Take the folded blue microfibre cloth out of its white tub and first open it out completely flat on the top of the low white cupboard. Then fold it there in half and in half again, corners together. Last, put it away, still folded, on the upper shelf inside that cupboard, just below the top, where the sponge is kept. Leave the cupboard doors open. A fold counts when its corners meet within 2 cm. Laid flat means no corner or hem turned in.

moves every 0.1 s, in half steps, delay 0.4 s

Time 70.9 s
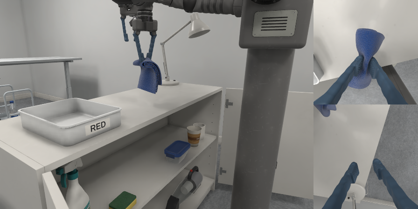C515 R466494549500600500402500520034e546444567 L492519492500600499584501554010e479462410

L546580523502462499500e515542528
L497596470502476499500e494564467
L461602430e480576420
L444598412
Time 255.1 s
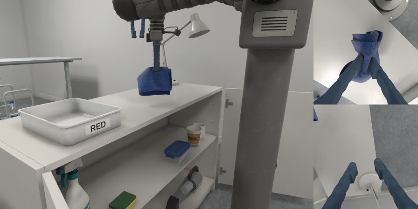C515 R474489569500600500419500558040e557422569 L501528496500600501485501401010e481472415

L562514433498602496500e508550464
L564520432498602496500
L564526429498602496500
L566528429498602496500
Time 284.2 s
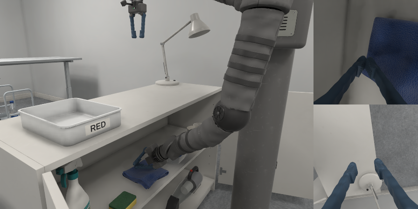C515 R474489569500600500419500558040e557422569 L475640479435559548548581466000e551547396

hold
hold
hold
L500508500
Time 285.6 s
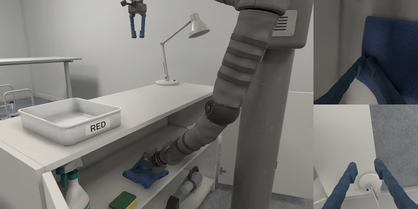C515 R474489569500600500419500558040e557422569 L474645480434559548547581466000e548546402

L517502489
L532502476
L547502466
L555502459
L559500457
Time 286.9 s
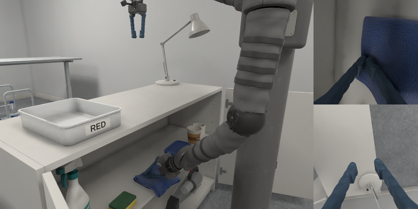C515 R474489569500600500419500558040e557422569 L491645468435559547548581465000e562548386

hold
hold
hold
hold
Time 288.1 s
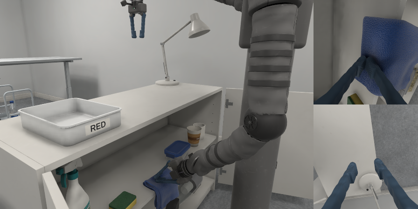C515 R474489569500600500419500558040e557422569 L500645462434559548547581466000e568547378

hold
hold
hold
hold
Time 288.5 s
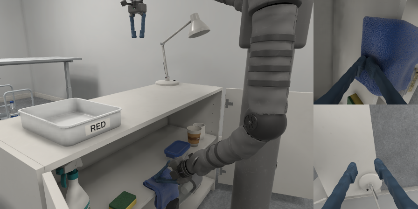C515 R474489569500600500419500558040e557422569 L500645462434559548547581466000e568547378

hold
hold
hold
hold
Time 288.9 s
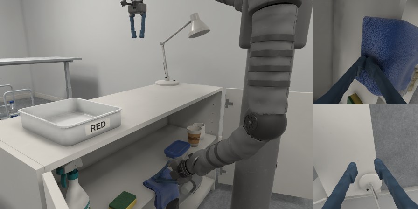C515 R474489569500600500419500558040e557422569 L500645462434559548547581466000e568547378

hold
hold
hold
hold
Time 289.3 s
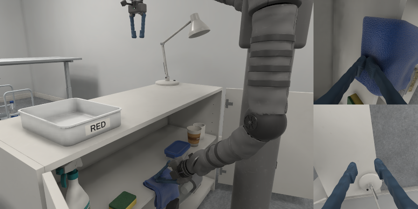C515 R474489569500600500419500558040e557422569 L500645462434559548547581466000e568547378

hold
hold
hold
L487502509
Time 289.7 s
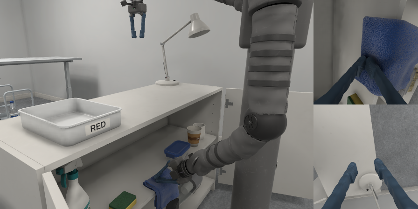C515 R474489569500600500419500558040e557422569 L500645462434559548547581466000e568547378

L472502520
L459502529
L450500533
L449500536
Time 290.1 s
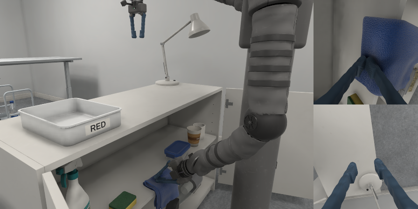C515 R474489569500600500419500558040e557422569 L500645462434559548547581466000e568547378

L447500537
L449502536
L446502535
L449502536
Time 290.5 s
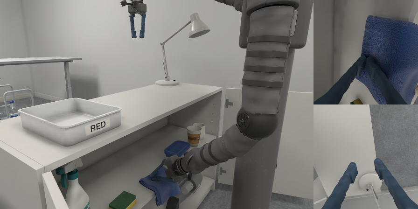C515 R474489569500600500419500558040e557422569 L493645466434559548547581465000e564548383

L449502536
L449500536
L450500538
L449502536
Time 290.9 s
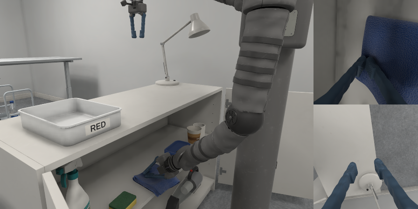C515 R474489569500600500419500558040e557422569 L486645472434559548547581466000e558548390

L453498534
L469482523
L487462509499498498510
L505446493503498496506
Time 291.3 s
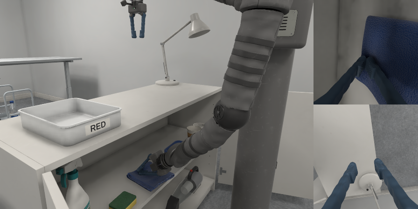C515 R474489569500600500419500558040e557422569 L479645477434559548547581466000e553547396

L516440475507500492517
L537450446518502479500
L559464419530504463523
L578480395542504451500
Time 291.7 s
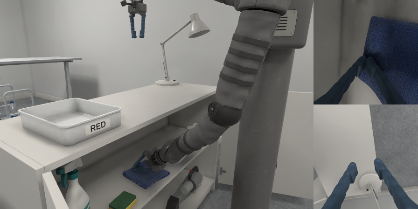C515 R474489569500600500419500558040e557422569 L475641480435559547548580466000e552547398

L583488383548504441529
L577496384547502434500
L563502392542502430512
L547510400537502424500
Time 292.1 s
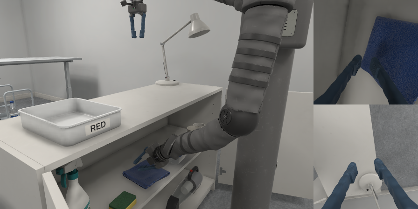C515 R474489569500600500419500558040e557422569 L480635472442562553557577473032e554547384

L533518405530502420500
L521522407525502419500
L514524411522502418500
L507520419518502427500
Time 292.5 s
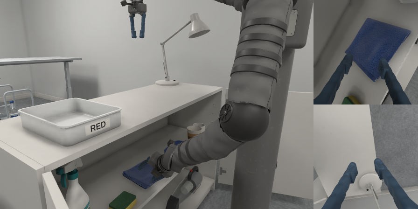C515 R474489569500600500419500558040e557422569 L492635454467563570583555490060e542536355

L503516433515502438500
L499508455508504460500
L498504476
L499502489502502490500
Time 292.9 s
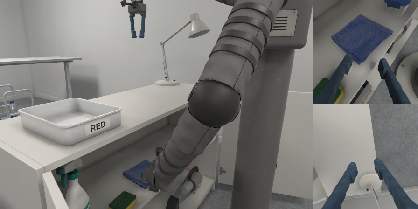C515 R474489568500600500419500558040e557422569 L496638442493562578598518494060e525527354

hold
hold
hold
L507486478500500500504
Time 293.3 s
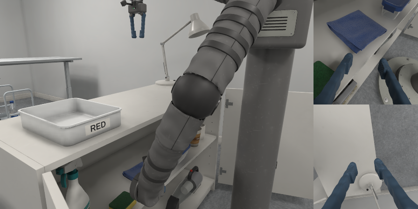C515 R474489569500600500419500558040e557422569 L495639436505559581600501493060e520526359

L515468456498500501513
L523444429496500500500
L528422412491500500524
L527402411487500500500
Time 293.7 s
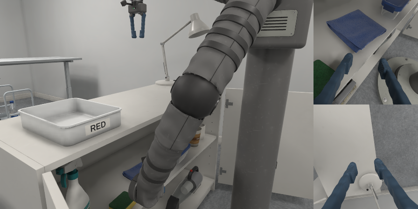C515 R474489569500600500419500558040e557422569 L496639436505558581600500493060e520526359

L526388413479500500510
L524378422475502500500
L523378424471502502505
L520390435475502500500
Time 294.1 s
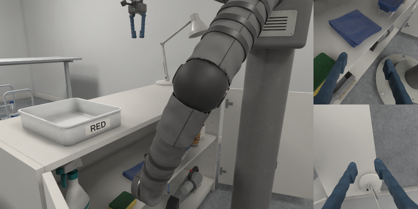C515 R474489569500600500419500558040e557422569 L499631426505561579600500494084e520519347

L517410446479500500500
L511440465
L506468481493500499500
hold
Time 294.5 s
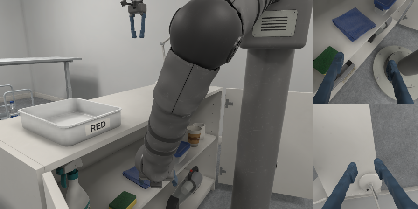C515 R474489569500600500419500558040e557422569 L503611412504573568600501493100e516492327

hold
hold
hold
hold
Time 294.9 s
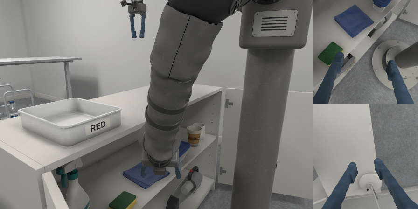C515 R474489569500600500419500558040e557422569 L504604408504577564600500494100e514482324

hold
hold
hold
hold
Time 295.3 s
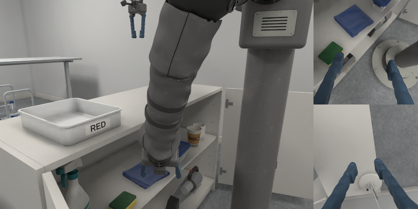C515 R474489569500600500419500558040e557422569 L504603407504577564600500494100e514482324

hold
hold
hold
hold
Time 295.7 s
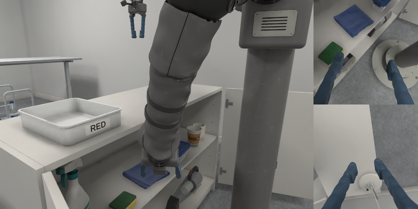C515 R474489569500600500419500558040e557422569 L504603408504577564600500494100e514482324

done
